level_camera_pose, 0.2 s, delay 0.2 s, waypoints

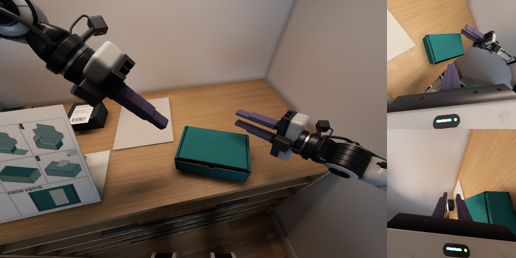R 150 336 342, -69 20 69, 9 98 -18, 28. L -75 249 240, 63 78 0, 76 -61 -23, 0. Base. Head 0 49. Camera 497, 0 75 66, 100 0 0
R538584335431520569509598482028 L481562310563578500576439477000 B500500500 E500500

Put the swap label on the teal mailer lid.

R537584335431520570510598482028 B500500650
